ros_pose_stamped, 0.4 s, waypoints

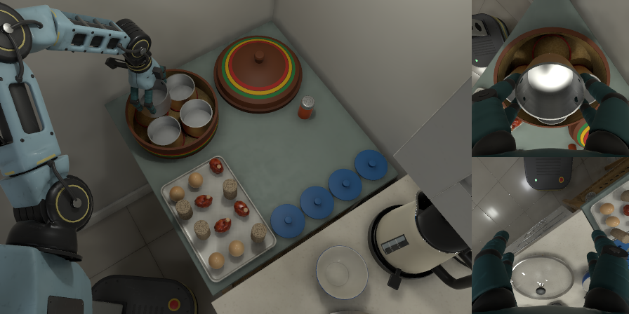R 347 17 1099, 0 0 -100, 0 100 0, 112, tips 19 -66 131, 19 66 131, -19 66 131, -19 -66 131. L 112 631 984, 1 0 -100, 15 99 0, 77, tips 20 47 131, 19 -47 131, -19 -47 131, -19 46 131. Base. Camera 382 92 1898, -3 38 -93, 100 8 0
right_pose: {position: {x: 0.3474, y: 0.0166, z: 1.0986}, orientation: {x: 0.000, y: -1.000, z: 0.001, w: 0.001}}
right_gripper: {position: 0.1117}
right_thumb: {thumb_x: 0.0186, thumb_y: -0.0658, thumb_z: 0.1312}
right_index: {index_x: 0.0186, index_y: 0.0657, index_z: 0.1312}
right_middle: {middle_x: -0.0186, middle_y: 0.0657, middle_z: 0.1312}
right_ring: {ring_x: -0.0186, ring_y: -0.0657, ring_z: 0.1312}
left_pose: {position: {x: 0.1119, y: 0.6315, z: 0.9841}, orientation: {x: 0.077, y: 0.997, z: -0.001, w: 0.005}}
left_gripper: {position: 0.0773}
left_thumb: {thumb_x: 0.0196, thumb_y: 0.0467, thumb_z: 0.1311}
left_index: {index_x: 0.0186, index_y: -0.0468, index_z: 0.1314}
left_middle: {middle_x: -0.0186, middle_y: -0.0471, middle_z: 0.1312}
left_ring: {ring_x: -0.0186, ring_y: 0.0463, ring_z: 0.1315}
base: {forward: 0.0000, left: 0.0000, turn_left: 0.000}

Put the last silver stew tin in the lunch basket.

right_pose: {position: {x: 0.3480, y: 0.0165, z: 1.0984}, orientation: {x: 0.000, y: -1.000, z: 0.001, w: 0.001}}
left_pose: {position: {x: 0.0854, y: 0.6385, z: 0.9842}, orientation: {x: 0.077, y: 0.997, z: 0.000, w: 0.000}}
left_gripper: {position: 0.0627}
left_thumb: {thumb_x: 0.0189, thumb_y: 0.0336, thumb_z: 0.1311}
left_index: {index_x: 0.0186, index_y: -0.0265, index_z: 0.1305}
left_middle: {middle_x: -0.0186, middle_y: -0.0256, middle_z: 0.1301}
left_ring: {ring_x: -0.0186, ring_y: 0.0251, ring_z: 0.1304}
base: {forward: -0.0001, left: 0.0001, turn_left: 0.000}
